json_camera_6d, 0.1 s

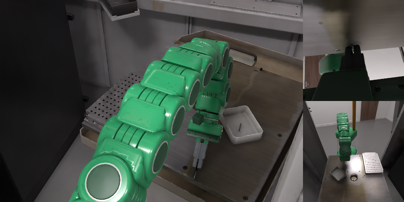R 136 182 1077, -21 98 3, 94 21 -26, 3. Camera 882, -2 -74 -67
{"arm": {"position": [0.136, 0.182, 1.077], "rotation": [0.255, 0.027, 0.966, 0.944, 0.207, -0.255], "gripper": 0.003}}

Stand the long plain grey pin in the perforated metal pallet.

{"arm": {"position": [0.131, 0.171, 1.072], "rotation": [0.257, -0.005, 0.966, 0.946, 0.206, -0.251], "gripper": 0.000}}
